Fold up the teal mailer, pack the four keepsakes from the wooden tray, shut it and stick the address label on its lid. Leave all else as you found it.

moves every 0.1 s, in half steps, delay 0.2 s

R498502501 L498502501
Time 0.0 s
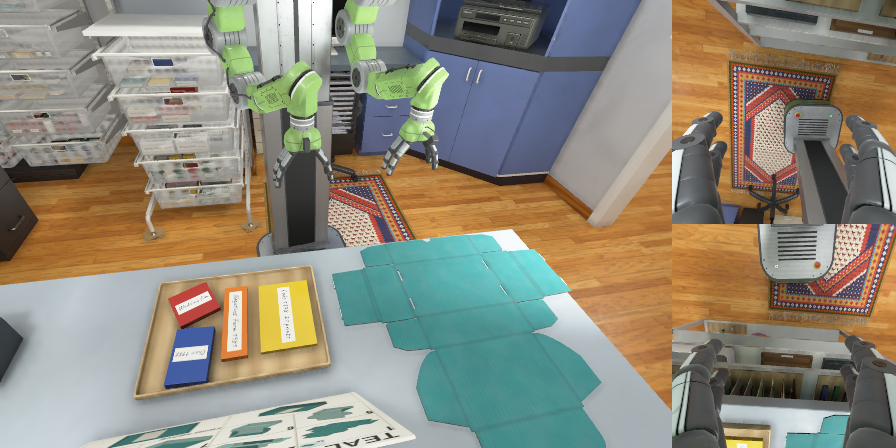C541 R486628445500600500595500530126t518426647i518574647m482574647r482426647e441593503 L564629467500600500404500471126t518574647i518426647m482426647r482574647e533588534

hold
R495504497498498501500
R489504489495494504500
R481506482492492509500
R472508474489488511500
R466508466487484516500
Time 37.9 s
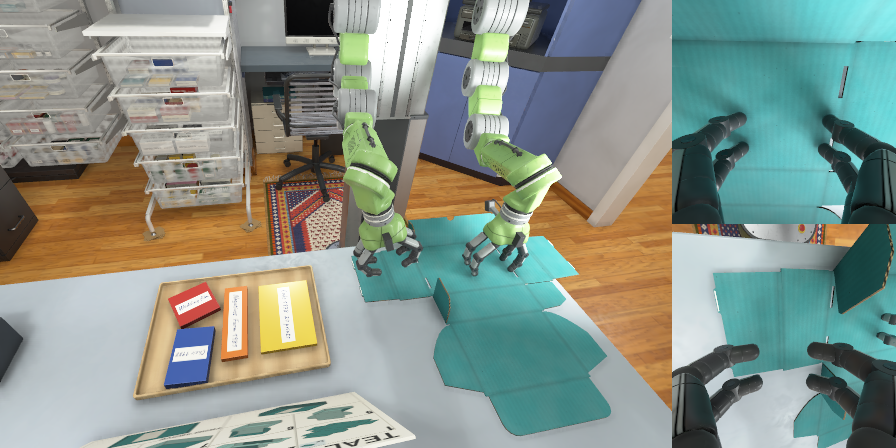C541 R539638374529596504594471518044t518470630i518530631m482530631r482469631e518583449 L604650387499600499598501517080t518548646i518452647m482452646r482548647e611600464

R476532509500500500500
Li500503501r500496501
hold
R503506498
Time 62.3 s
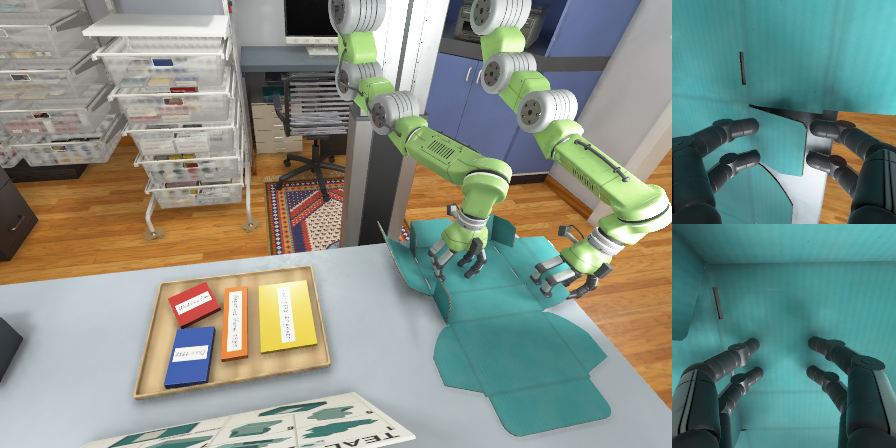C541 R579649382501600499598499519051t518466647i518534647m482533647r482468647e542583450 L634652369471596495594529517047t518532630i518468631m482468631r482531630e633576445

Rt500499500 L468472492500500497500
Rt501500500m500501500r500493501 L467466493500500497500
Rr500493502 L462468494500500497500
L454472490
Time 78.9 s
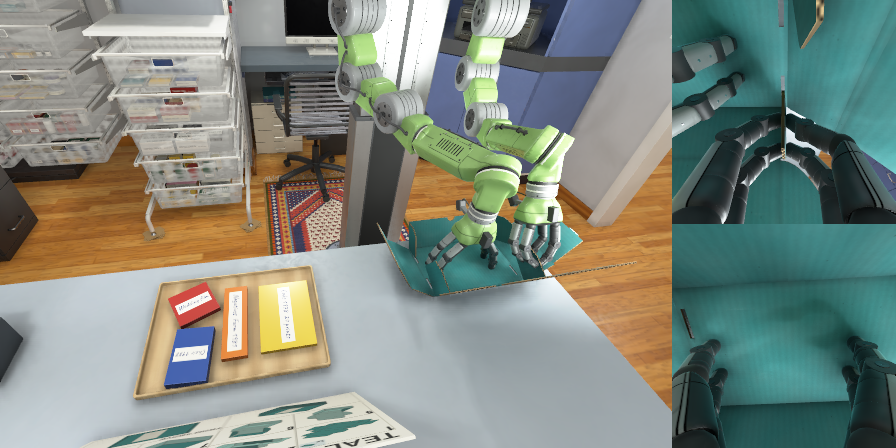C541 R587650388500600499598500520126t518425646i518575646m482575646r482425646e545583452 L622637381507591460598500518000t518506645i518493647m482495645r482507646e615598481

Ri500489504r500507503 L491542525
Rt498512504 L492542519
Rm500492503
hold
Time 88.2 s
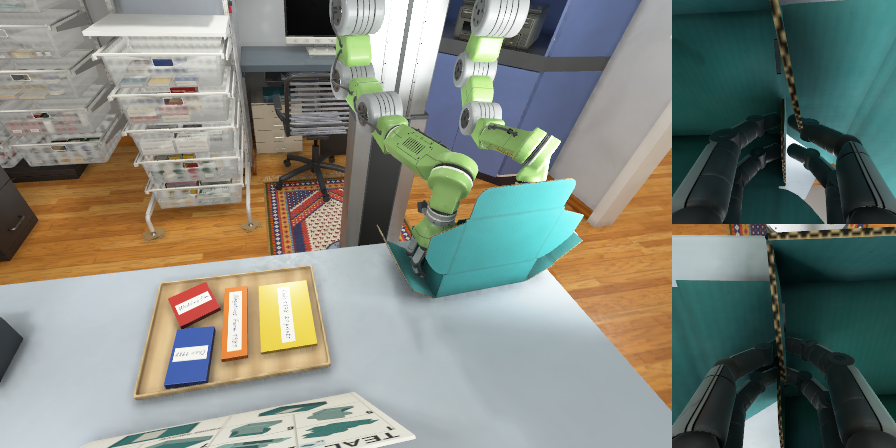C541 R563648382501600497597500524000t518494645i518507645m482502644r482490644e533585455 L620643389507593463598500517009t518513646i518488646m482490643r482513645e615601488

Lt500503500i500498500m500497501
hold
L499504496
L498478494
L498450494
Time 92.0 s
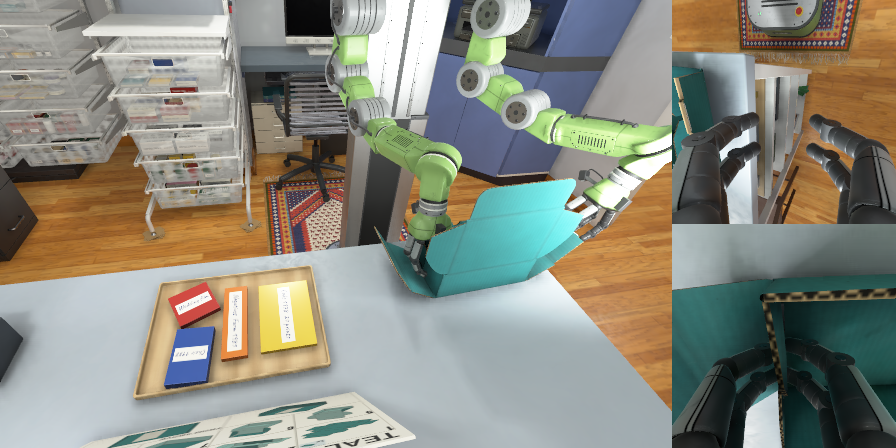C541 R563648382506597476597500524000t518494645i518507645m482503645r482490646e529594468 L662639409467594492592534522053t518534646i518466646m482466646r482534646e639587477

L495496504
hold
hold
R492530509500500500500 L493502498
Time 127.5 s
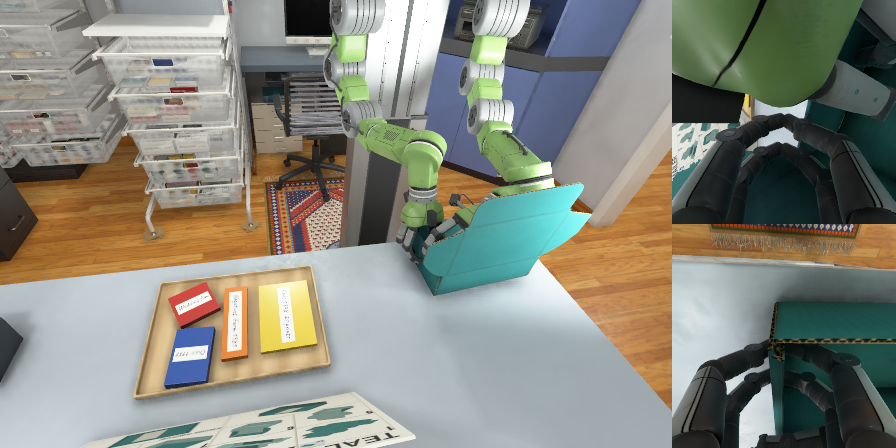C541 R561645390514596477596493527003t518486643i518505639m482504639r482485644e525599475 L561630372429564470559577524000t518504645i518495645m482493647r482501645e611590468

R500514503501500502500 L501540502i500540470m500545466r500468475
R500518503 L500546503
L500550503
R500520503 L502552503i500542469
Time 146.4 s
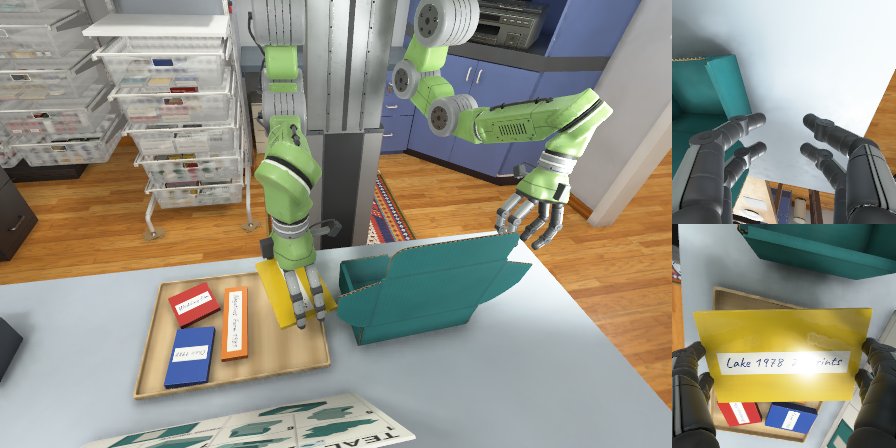C541 R489628350500600500548500412126t519415639i518585639m482585639r482414639e478577426 L605616376484595472597520512039t518527647i518473646m482472646r482527647e582586458

R557504511502448499500t500523508i500467510e521512494 Le500496497
R555504512502448499500
R555504512502448499500
R557502511499448498500
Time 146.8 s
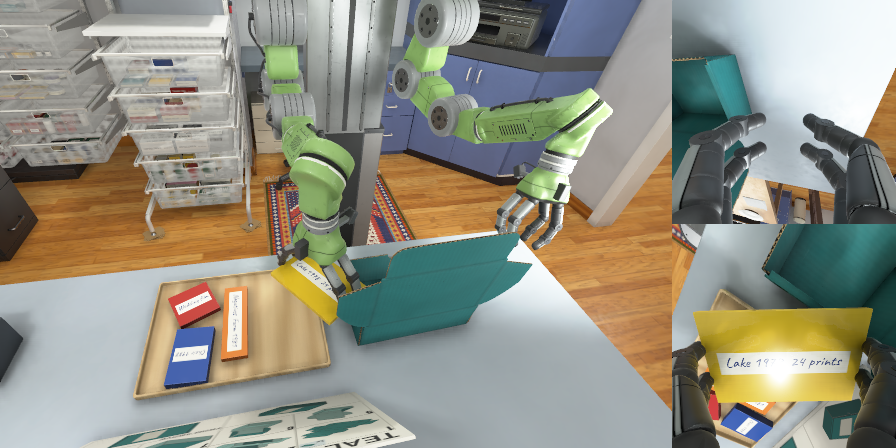C541 R501627352500600500577500437126t519415639i518585639m482585639r482414639e482578426 L605616376484595472597520512039t518527647i518473646m482472646r482527647e581586458

R556504510499448498500
R556504510500448500500
R557504511500448500500
R556502510500448500500
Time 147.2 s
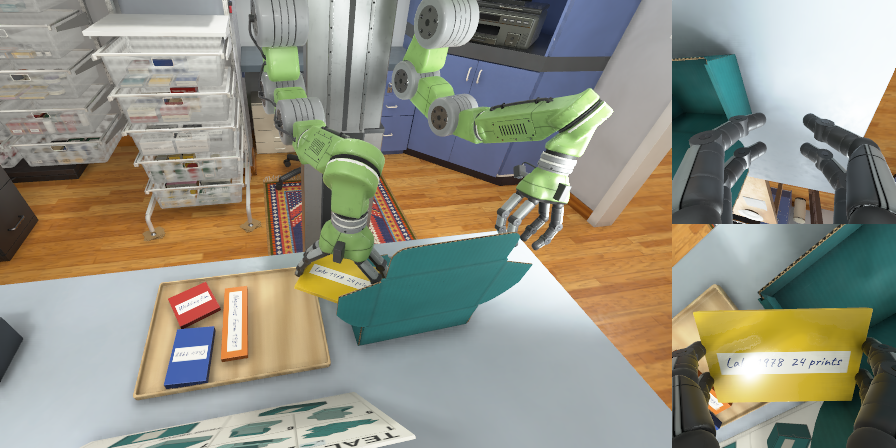C541 R513628353500600500595500470126t519415639i518585639m482585639r482414639e487580425 L605616376484595472597520512039t518527647i518473646m482472646r482527647e581585458

R553502509499448498500
R556504510500454497500
R565506512500468497500
R574506513500482500500
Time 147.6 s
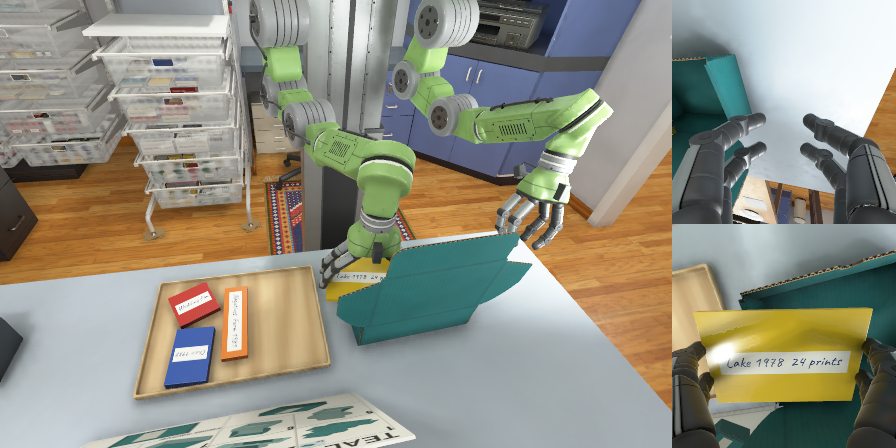C541 R525628355500600500600500507126t519415639i518585639m482585639r482414639e492580424 L605616376484595472597520512039t518527647i518473646m482472646r482527647e581585458

R578504515500492500500
R570502514
R540500509499500498500
hold
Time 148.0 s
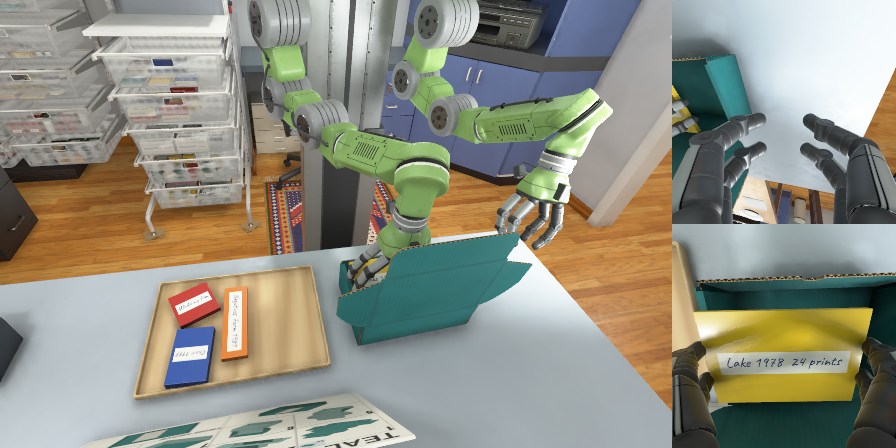C541 R540629357500600501597500524126t519415639i518585639m482585639r482414639e499579422 L605616376484595472597520512039t518527647i518473646m482472646r482527647e581585458

hold
hold
hold
hold
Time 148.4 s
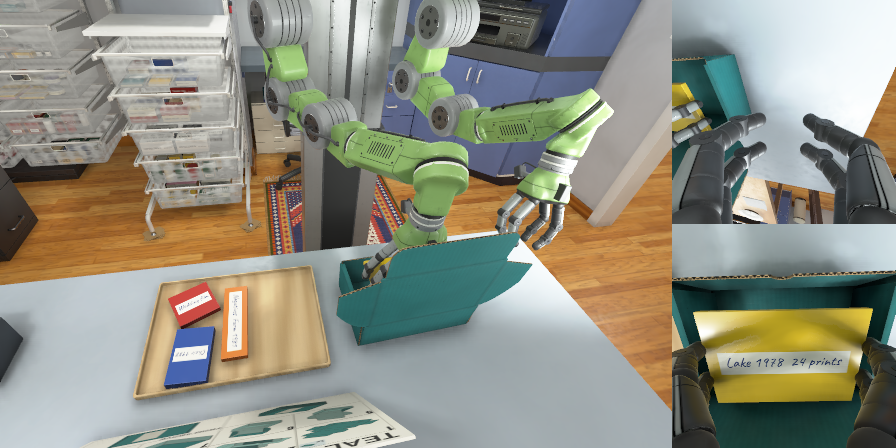C541 R545629358500600500597500524126t519415639i518585639m482585639r482414639e502579421 L605616376484595472597520512039t518527647i518473646m482472646r482527647e581585458

R497498502
R495496504
hold
hold
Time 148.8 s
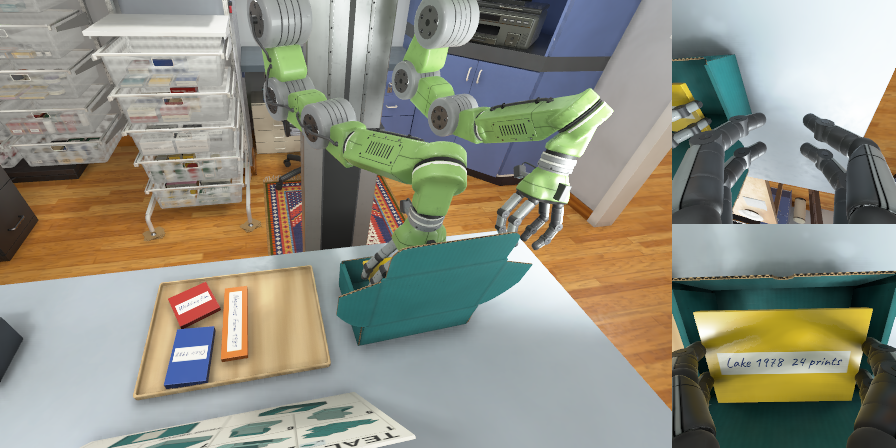C541 R545629358500600500597500524126t519415639i518585639m482585639r482414639e501579422 L605616376484595472597520512039t518527647i518473646m482472646r482527647e581585458

R497500502
hold
R498504501
R503520500t500524509i500468510m500466510
R506538501
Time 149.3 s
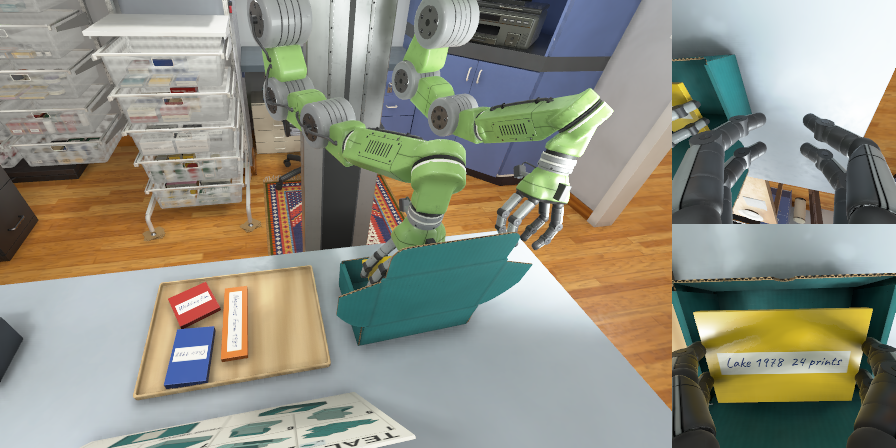C541 R545629358500600500597500524126t519415639i518585639m482585639r482414639e501578422 L605616376484595472597520512039t518527647i518473646m482472646r482527647e581585458

R505554503
R502564503
R500568503
R498564501
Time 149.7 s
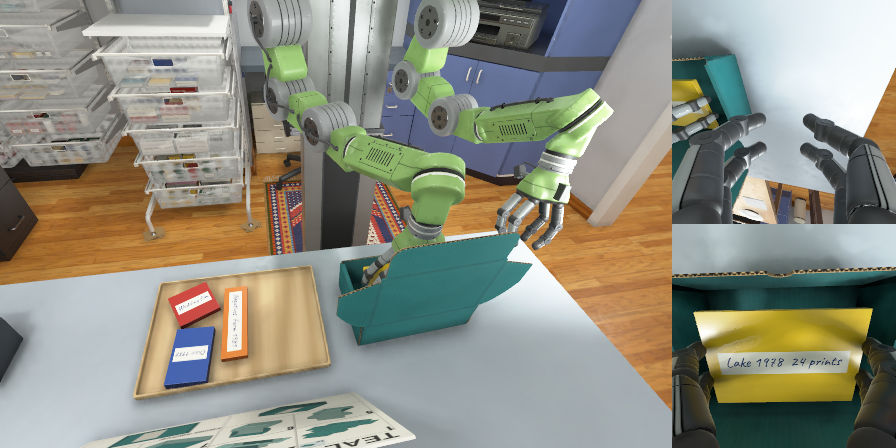C541 R546634358500600500597500524126t519415640i518585639m482585639r482414639e502581422 L605616376484595472597520512039t518527647i518473646m482472646r482527647e581585458

R498546501
R498530504
R497520505
R495520504t500518507i500476509m500475509r500527510
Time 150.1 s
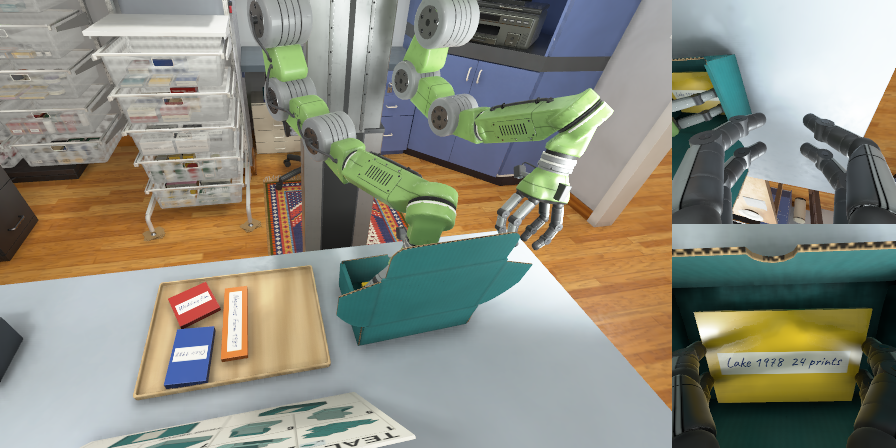C541 R546648358500600501597500524126t519415640i518585639m482585639r482414639e502586422 L605616376484595472597520512039t518527647i518473646m482472646r482527647e581585458

R496512501t500506503i500492504m500492504r500509504
Rt500499500i500501500m500501500r500499500
Rt500499499i500501499m500501499r500499499
Rt500498499i500501499m500501499r500498499
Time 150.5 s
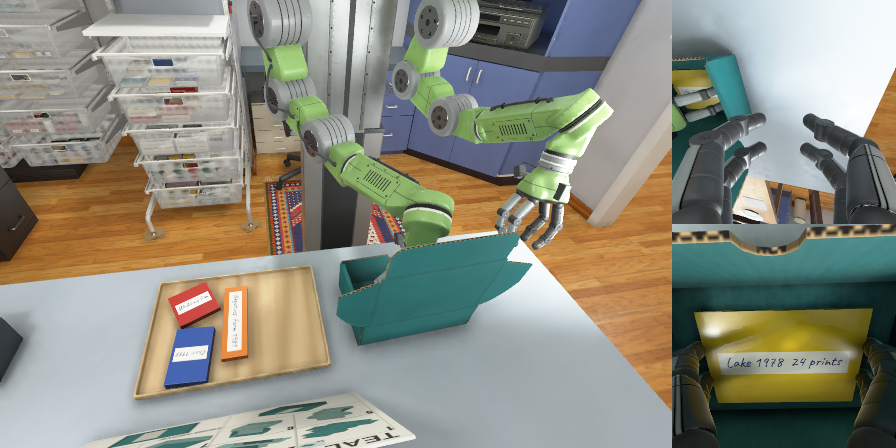C541 R546651359500600500597500524126t519415639i518586639m482585639r482414639e501588422 L605616376484595472597520512039t518527647i518473646m482472646r482527647e581585458

Rt500498498i500502498m500502498r500498498
Rt500494494i500505496m500506496r500494496
Rt500494495i500506496m500506496
Rt500496497i500503498m500503498r500497498
Rt500499500
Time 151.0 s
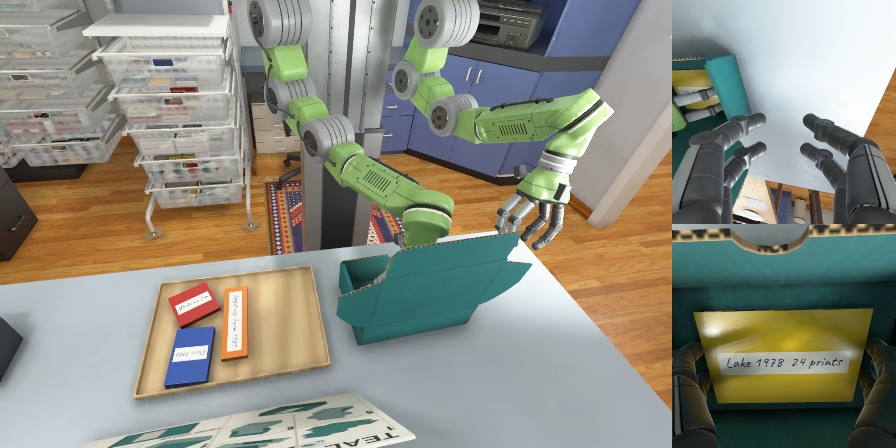C541 R546651359500600500597500524126t519411637i518589637m482589637r482411637e501588422 L605616376484595472597520512039t518527647i518473646m482472646r482527647e581585458

R498498501
R497480502
R497456502
R496430501e500476497
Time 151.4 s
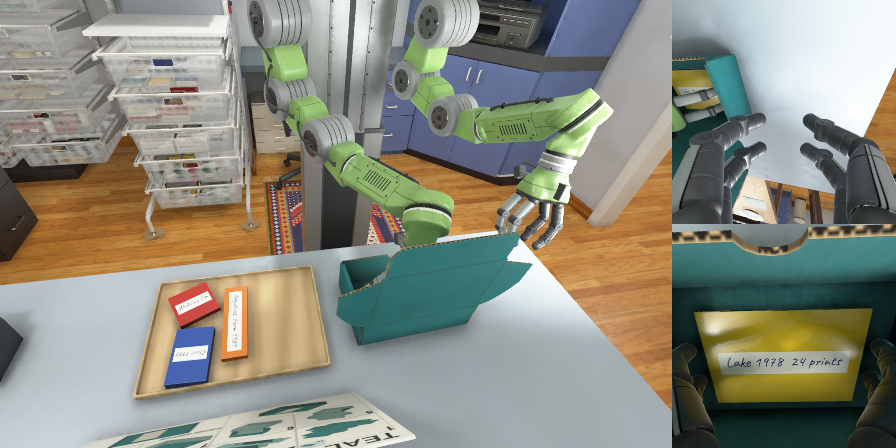C541 R546651359500600500597500524126t519407634i518593634m482593634r482407634e501588422 L605616376484595472597520512039t518527647i518473646m482472646r482527647e581585458

R494410502e502468493
R486402498
R472408494
R441436490
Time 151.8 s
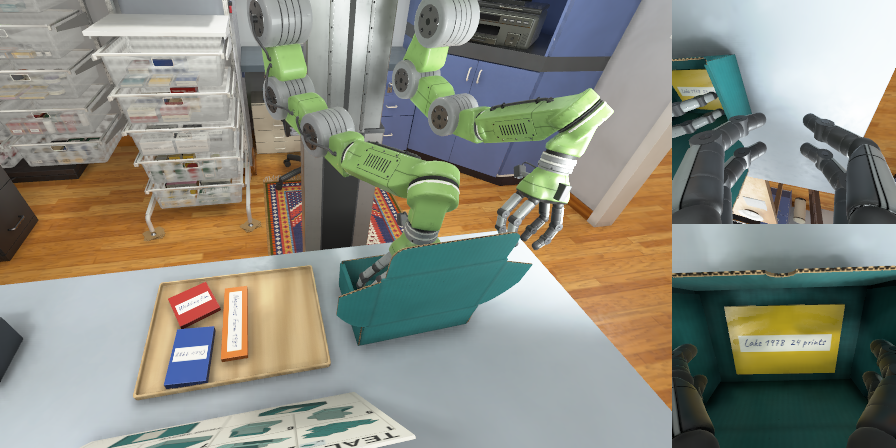C541 R545635359501600500597500524126t519407634i518593634m482593634r482407634e501584423 L605616376484595472597520512039t518527647i518473646m482472646r482527647e581585458

R412464488501496502500
R393490487501478502500
R386500485501458502500
R386502485501442502500
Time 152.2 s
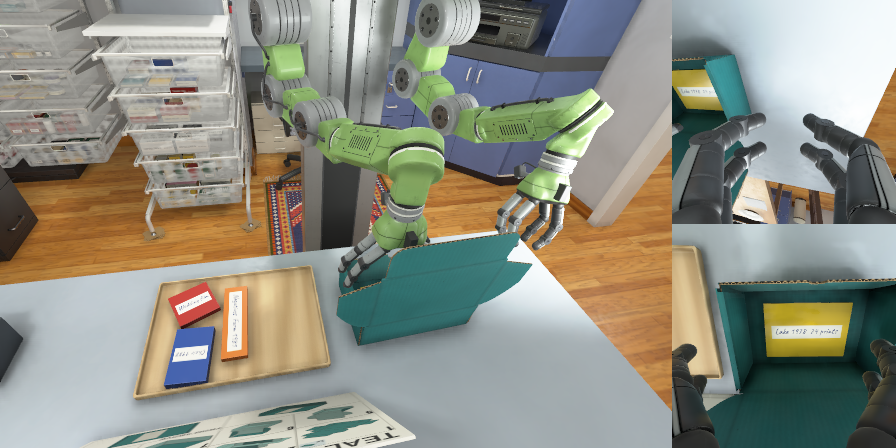C541 R532623356500600499597500526126t519407634i518593634m482593634r482407634e496578423 L605616376484595472597520512039t518527647i518473646m482472646r482527647e581585458

R389502485501436502500
R391504484500434500500
R390508483500434500500e461510495
R388512484500434503500e462506494
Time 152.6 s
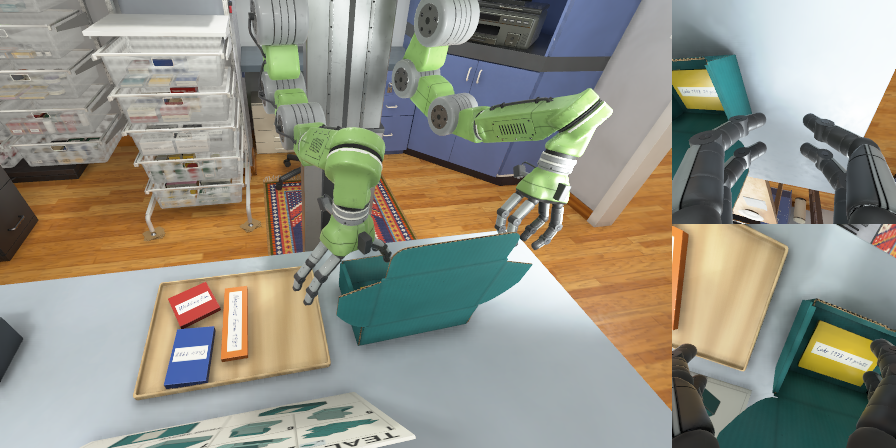C541 R509623353501600500578499563126t519407634i518593634m482593634r482407634e487582424 L605616376484595472597520512039t518527647i518473646m482472646r482527647e581585458

R386512485500432503500e459506494
R388510484500432503500e463504491
R391506481498434501500e464508483 Le500496497
R393506480498434501500
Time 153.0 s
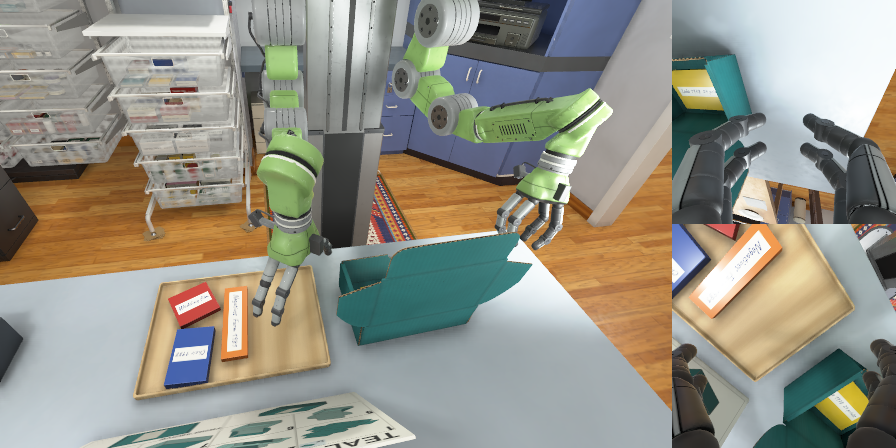C541 R486625350501600501540499592126t519407634i518593634m482593634r482407634e478585424 L605616376484595472597520512039t518527647i518473646m482472646r482527647e581585458

R394512482498434501500e464504480
R409534485498446501500e479494489 Le502504496
R430556492498460501500
R460546498500478503500
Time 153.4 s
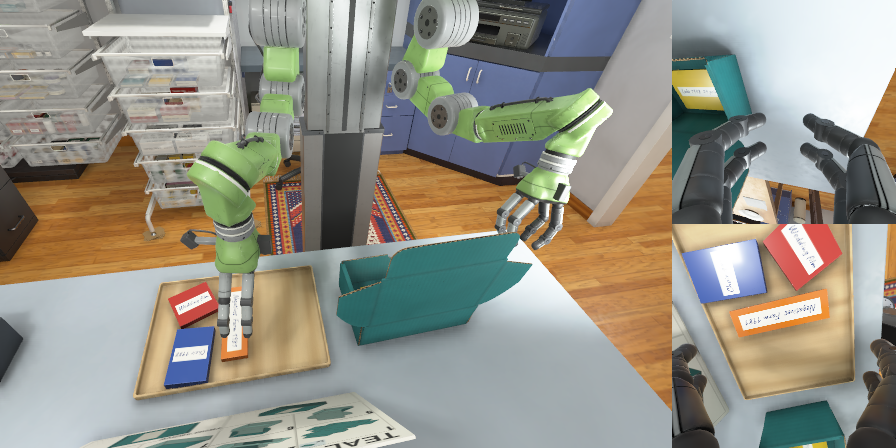C541 R467627346501600500499500600126t519407634i518593634m482593634r482407634e470586420 L605616376484595472597520512039t518527647i518473646m482472646r482527647e581585458

hold
R501502502498498501500
hold
hold
